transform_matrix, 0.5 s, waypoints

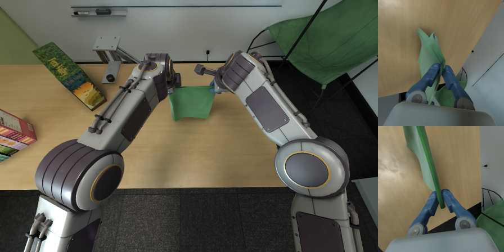R 602 -93 994, 42 20 -88, 90 2 44, 3. L 596 66 997, 43 -6 -90, 90 2 43, 3. Base. Head 0 63. Camera 224 0 1415, 45 0 -89, 0 -100 0
right matrix: -0.109 0.899 0.423 0.602 0.979 0.024 0.202 -0.093 0.171 0.436 -0.883 0.994; gripper: 0.003
left matrix: 0.004 0.904 0.428 0.596 0.998 0.024 -0.061 0.066 -0.065 0.427 -0.902 0.997; gripper: 0.003
base: 0.000 0.000 0.000
head: -0.001 1.100

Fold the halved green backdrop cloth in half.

right matrix: -0.102 0.894 0.436 0.541 0.978 0.011 0.206 -0.093 0.180 0.447 -0.876 0.955; gripper: 0.000
left matrix: 0.019 0.901 0.434 0.539 0.998 0.008 -0.061 0.065 -0.058 0.434 -0.899 0.955; gripper: 0.000
head: -0.003 1.099
